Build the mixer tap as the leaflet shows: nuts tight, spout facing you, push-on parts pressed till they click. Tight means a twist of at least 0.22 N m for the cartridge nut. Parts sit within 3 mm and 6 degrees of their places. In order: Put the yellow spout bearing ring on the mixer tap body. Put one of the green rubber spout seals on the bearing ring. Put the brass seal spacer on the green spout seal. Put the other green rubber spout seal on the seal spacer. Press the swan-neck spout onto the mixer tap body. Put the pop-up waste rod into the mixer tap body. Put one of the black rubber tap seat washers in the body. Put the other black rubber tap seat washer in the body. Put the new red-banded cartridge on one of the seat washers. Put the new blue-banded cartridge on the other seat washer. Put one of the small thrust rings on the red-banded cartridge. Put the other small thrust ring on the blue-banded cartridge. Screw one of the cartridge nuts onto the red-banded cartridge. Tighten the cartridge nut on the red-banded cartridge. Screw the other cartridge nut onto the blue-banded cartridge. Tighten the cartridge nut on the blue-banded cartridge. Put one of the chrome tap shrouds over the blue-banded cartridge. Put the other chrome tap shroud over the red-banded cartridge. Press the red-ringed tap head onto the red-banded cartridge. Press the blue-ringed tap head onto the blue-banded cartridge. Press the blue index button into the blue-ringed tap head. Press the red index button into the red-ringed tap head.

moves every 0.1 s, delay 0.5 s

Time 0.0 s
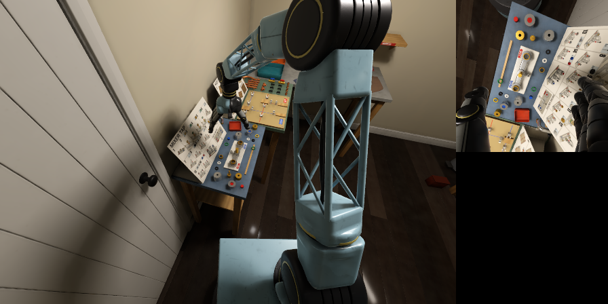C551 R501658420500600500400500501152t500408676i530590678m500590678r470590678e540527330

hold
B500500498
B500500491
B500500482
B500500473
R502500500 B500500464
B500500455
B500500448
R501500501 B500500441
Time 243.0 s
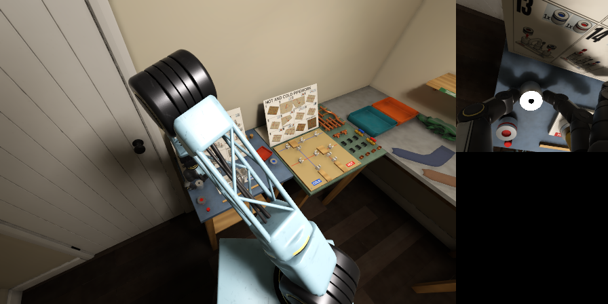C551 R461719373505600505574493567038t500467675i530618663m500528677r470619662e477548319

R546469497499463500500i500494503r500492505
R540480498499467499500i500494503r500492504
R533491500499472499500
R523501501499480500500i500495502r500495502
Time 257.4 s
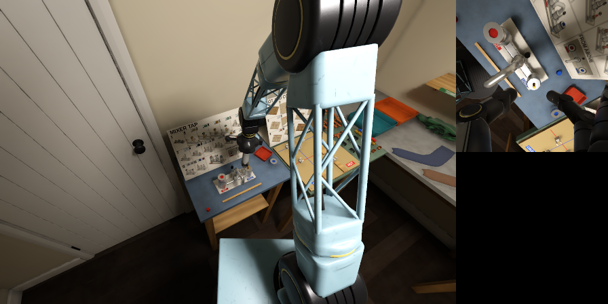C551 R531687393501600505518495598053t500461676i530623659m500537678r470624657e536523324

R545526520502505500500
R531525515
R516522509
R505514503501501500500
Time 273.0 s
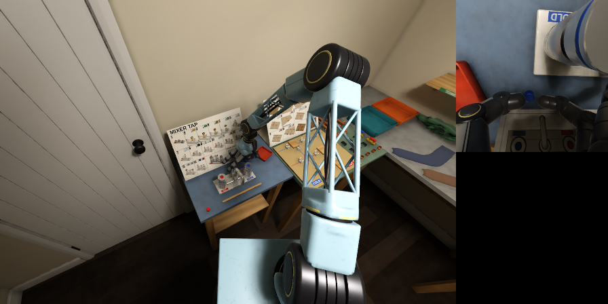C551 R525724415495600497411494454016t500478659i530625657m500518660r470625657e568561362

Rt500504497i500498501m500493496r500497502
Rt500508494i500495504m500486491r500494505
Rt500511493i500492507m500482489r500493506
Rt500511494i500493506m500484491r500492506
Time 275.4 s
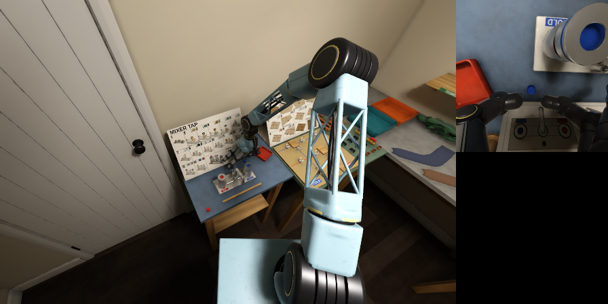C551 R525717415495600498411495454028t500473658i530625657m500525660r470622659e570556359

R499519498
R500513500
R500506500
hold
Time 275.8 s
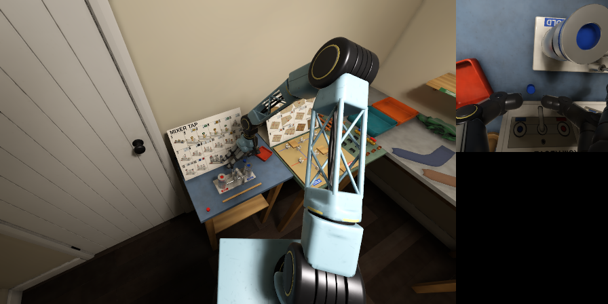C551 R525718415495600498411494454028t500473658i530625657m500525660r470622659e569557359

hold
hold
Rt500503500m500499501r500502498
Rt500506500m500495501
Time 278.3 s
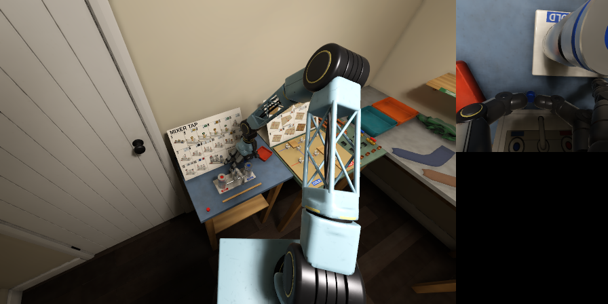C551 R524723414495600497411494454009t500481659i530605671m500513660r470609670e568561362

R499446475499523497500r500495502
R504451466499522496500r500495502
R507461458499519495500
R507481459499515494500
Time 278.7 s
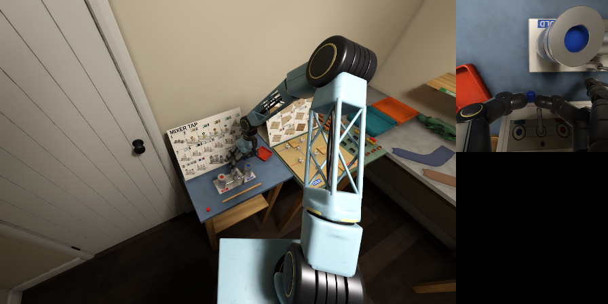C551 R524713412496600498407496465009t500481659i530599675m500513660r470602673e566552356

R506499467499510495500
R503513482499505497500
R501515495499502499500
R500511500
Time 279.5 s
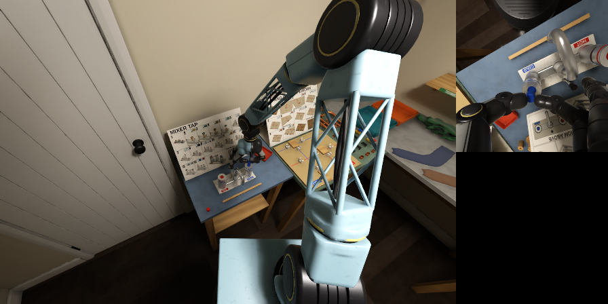C551 R527696390505600498400505505009t500481659i530595676m500513660r470595676e556531336

R500504500
R499506500501500499500
R499506500
R500504500
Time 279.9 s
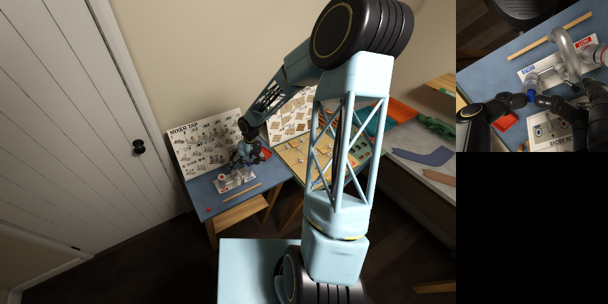C551 R527697390505600498400505505009t500481659i530595676m500513660r470595676e556531337

R500502500
hold
hold
hold
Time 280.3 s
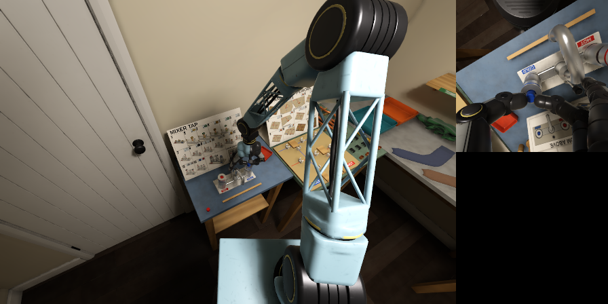C551 R526700390506600499400506505009t500481659i530595676m500513660r470595676e553532338

R500502500
R500505500
R500506500
R501508500
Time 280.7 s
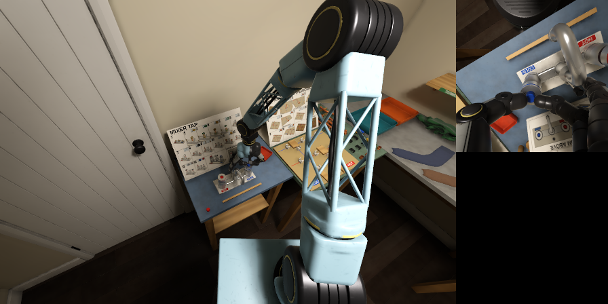C551 R526700390507600499400507505009t500481659i530595676m500513660r470595676e553532339

hold
R501507500
hold
hold
R501503500t500511495i500499500m500485493
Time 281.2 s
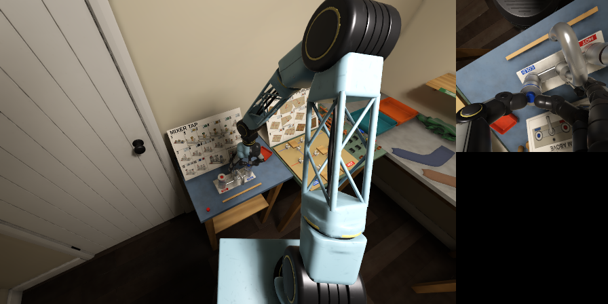C551 R526701390507600499400507505010t500480659i530595676m500513660r470595676e553533340

R501500500t500509496m500488495r500499501
R501499500t500507497i500499500m500490496
R501498500t500506497m500492497
R501497500t500505497m500493497
R501496500i500501500r500501499
R501494500t500504497i500503499m500494496r500503498
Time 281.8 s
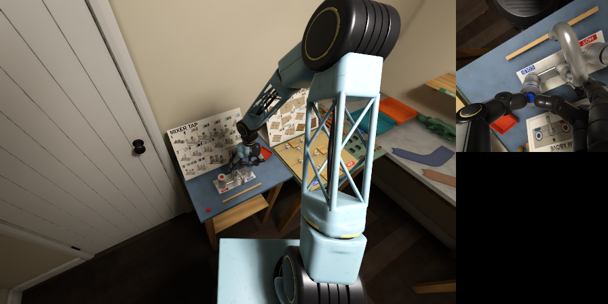C551 R527701390507600499400507505009t500480659i530594676m500513660r470595676e553533339

R500493500t500503498i500505498m500494496r500505497
R500494499i500506497m500497499r500507497
R499496499t500501500i500507496r500507497
R499498500t500500501i500526482m500502502r500526483
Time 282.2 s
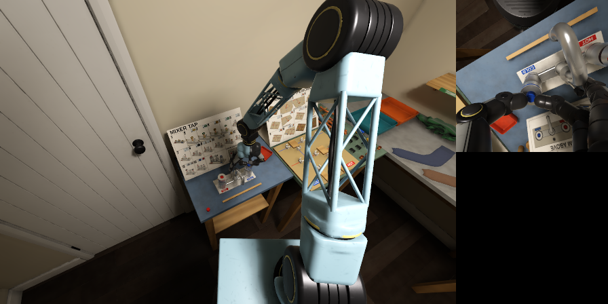C551 R527700390506600499400507505009t500481659i530594676m500514661r470594677e553532339

Rt500503501m500498502
Rt500505501
Rt500505500
Rt500499500m500504500
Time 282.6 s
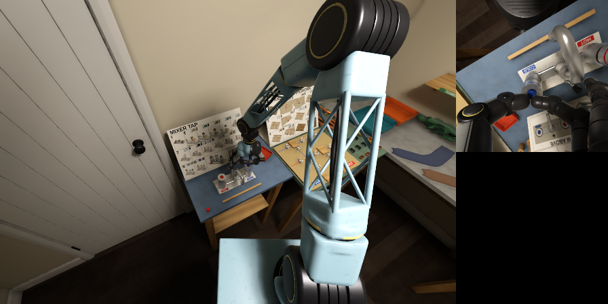C551 R527698390506600499400507505001t500484657i530601673m500508658r470602673e554531337

R500499500t500495500m500508500
R499496499t500491500m500510500
R494489494500498500500t500489500m500511500
R487483487500496500500t500490500m500510500
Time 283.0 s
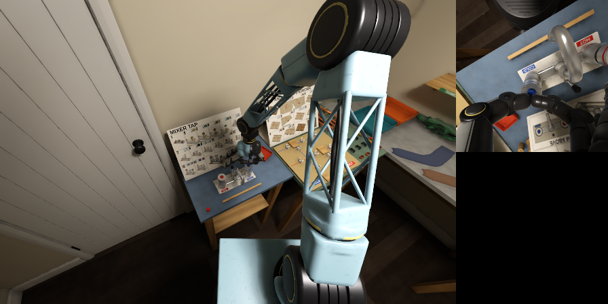C551 R527698390506600499400507505000t500487658i530624657m500508661r470624658e554531337

R474481476501493500500
R463485466500491500500
R456491459500489500500
R456498457500488500500t500499500
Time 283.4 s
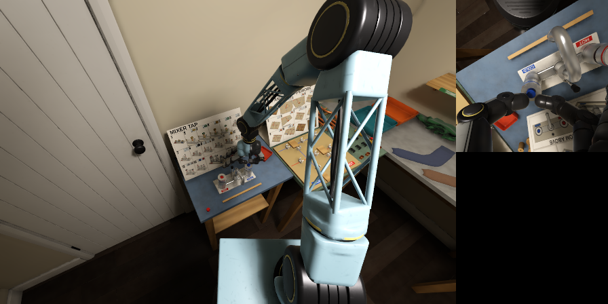C551 R525695388506600499400506503018t500478658i530624657m500519660r470624657e554530335

R458509457499488501500
R461518459499489501500
R464525461499489501500
R464527463500489501500
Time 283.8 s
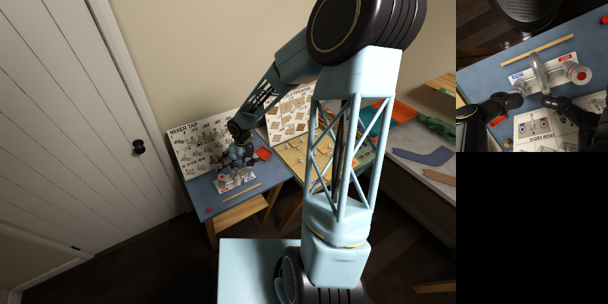C551 R512689377507600501401507492027t500474658i530624657m500524660r470625657e547523327

R465528464499489502500
R466528466499489502500
R469530466499490501500e462518509
R471530466500491501500e464521511
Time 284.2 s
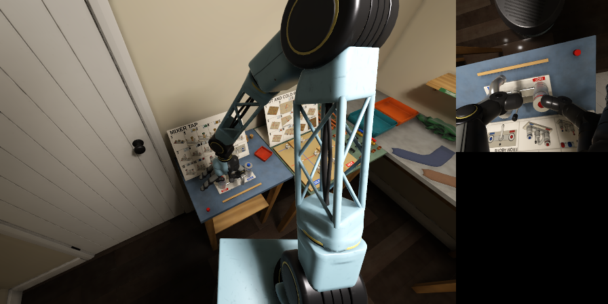C551 R495696359506600502403506475028t500473658i530624657m500524660r470625657e534524326

R479528475500493501500e465519507
R487524486500496502500e467515501
R494515494e479509499
Re492503499
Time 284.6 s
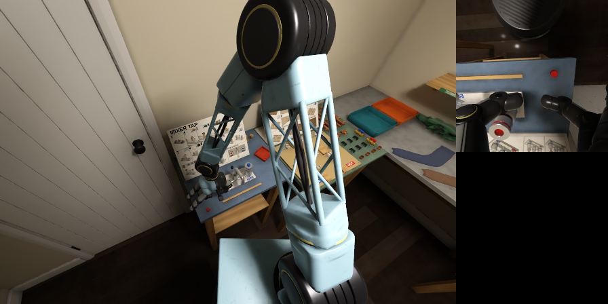C551 R481708345504600501408504460028t500473658i530624657m500525660r470625657e517531329

R501500500500500500500
R501499500
hold
hold
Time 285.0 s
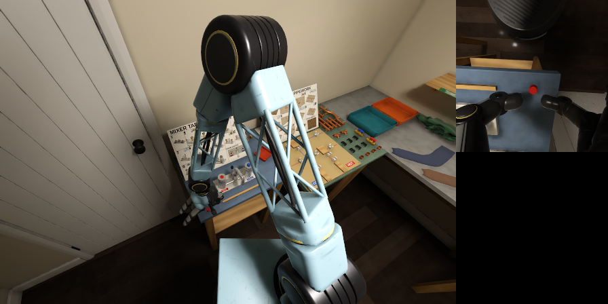C551 R475718337503600501411503454028t500473658i530624657m500525660r470625657e505537331

hold
R498508502
R497516503
R497518502
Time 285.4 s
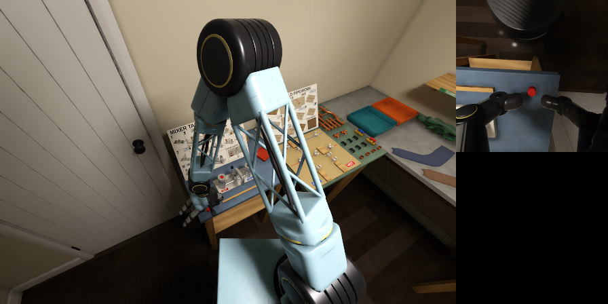C551 R475718337503600501411503454028t500473658i530624657m500525660r470625657e505538331

R498513501
R500506500
hold
hold
hold
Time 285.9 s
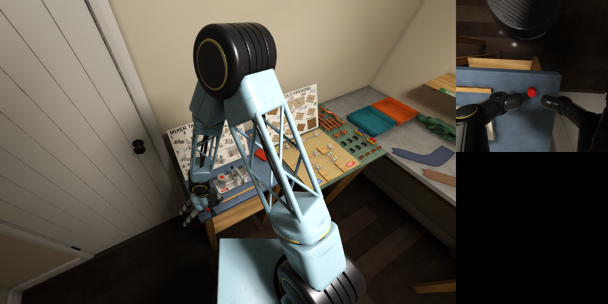C551 R474722338503600501411503454028t500473658i530624657m500525660r470625657e500541332

Rt500504500m500496500
Rt500506500m500494500
Rt500505500
Rt500504500m500494500
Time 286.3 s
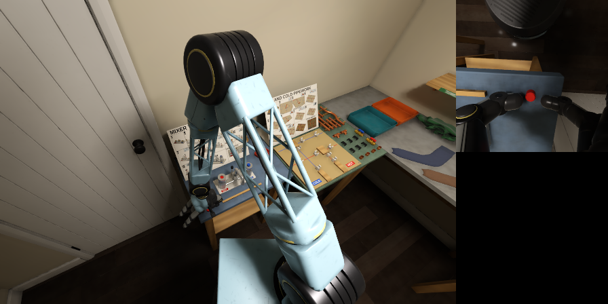C551 R474725338503600501411503454028t500473658i530624657m500525660r470625657e498543332

Rt500503500m500494500
Rt500503500m500494500
Rt500504500m500494500
Rt500504500m500494500
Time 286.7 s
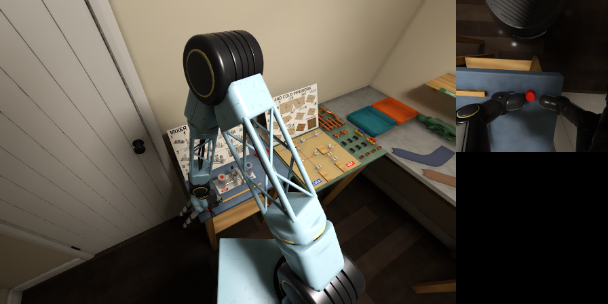C551 R474725338503600501411503454019t500478658i530624657m500520661r470625657e498543332

Rt500502498i500499501m500495497
Rt500506495i500496504m500489492r500496503
Rt500510493i500493506m500482488r500493506
Rt500512493i500492506m500482488r500493506
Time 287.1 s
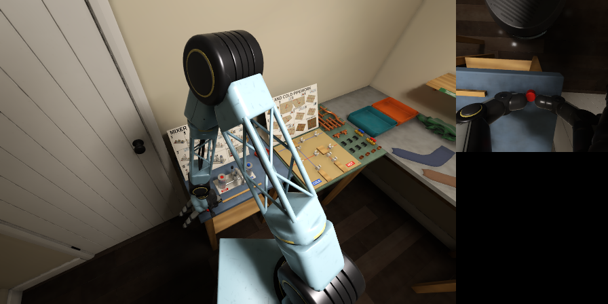C551 R474724338503600501411503454010t500480659i530624657m500514661r470625657e498543332

Rt500513492i500492506m500480488r500492506
Ri500492506r500492506
Ri500492505r500492506
Ri500492505r500492505
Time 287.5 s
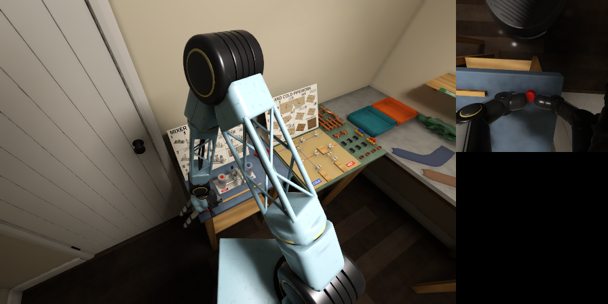C551 R474724338503600501411503454010t500480658i530621660m500513660r470621660e498543332

Ri500492505r500492505
R500495501i500492505
R501485503500499500500i500492505r500494503
R505474511500497500500i500493504e535483502
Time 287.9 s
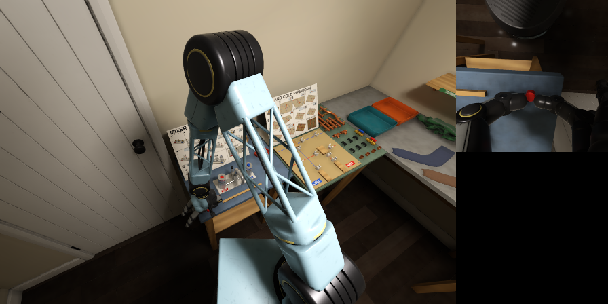C551 R474724338503600501411503454010t500480659i530609669m500513660r470611668e498543332

R512465522500495500500e545477499
R517460530500494500500i500498501r500496502e549475495
R520456534499493499500e547473488
R521456537499492499500r500496502e540475483
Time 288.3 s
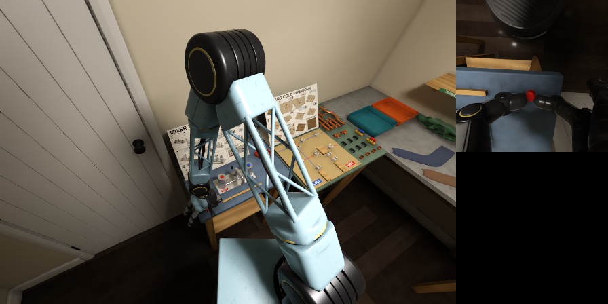C551 R474722339503600501411503454010t500480659i530601674m500513660r470603673e501541332

R522460542499490499500e531479483
R524468545500490499500e522486488
R521485541500491499500e514497500
R516501532500493499500e507507512
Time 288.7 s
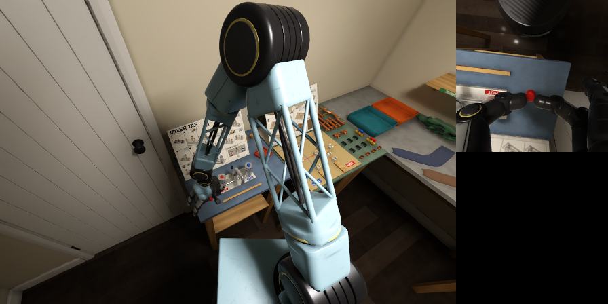C551 R480706350503600502416504447010t500480659i530597676m500513660r470598675e519530329

R508513518e499511516
R502515507e494509512
R499510500e493506506
Re496502501
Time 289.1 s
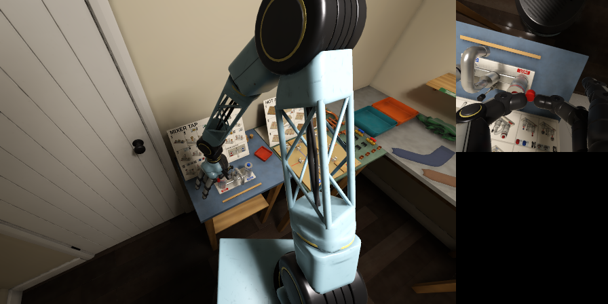C551 R489693367504600502424504435010t500480659i530597676m500513660r470596676e530524325

hold
hold
R500501500
R500502500501500501500
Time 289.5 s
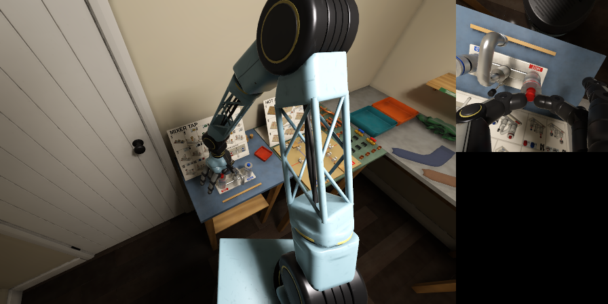C551 R491698371504600502426505433010t500480659i530597676m500513660r470596676e529528330

R501503500
R501504500
R500504500t500514492i500499500m500481489r500499500
hold
hold
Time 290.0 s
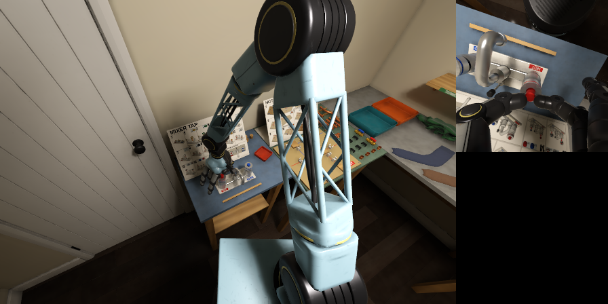C551 R491698372504600503426505433010t500480659i530597676m500513660r470596676e529528330

Ri500499500
hold
hold
R500502499
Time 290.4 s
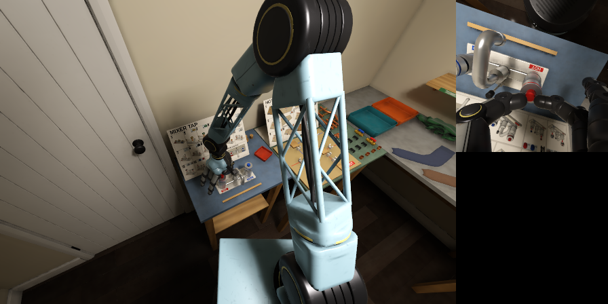C551 R491700372504600503426505433010t500480659i530596676m500513661r470595676e528529331

R500504500
R500506500
R500507500
hold
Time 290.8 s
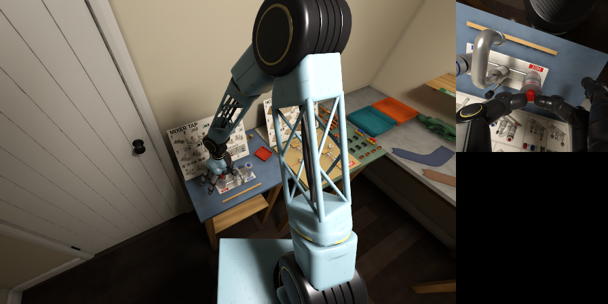C551 R491700372504600503426505433010t500480659i530595676m500513661r470595676e528529331

hold
R500502499t500512493m500483490r500499500
R500499499t500509495i500499500m500486493
R500498499t500508496m500489495
